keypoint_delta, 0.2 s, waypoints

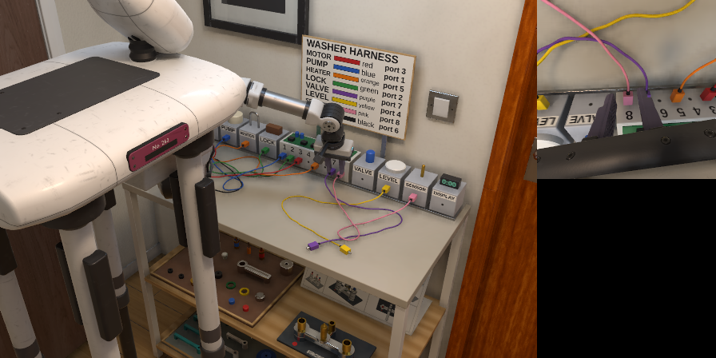R 197 877 1485, 13 94 32, -93 0 37, 30. Base. Camera 965, -1 52 85, 100 1 0

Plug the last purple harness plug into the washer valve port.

R505500458476500521469500489 B500500500
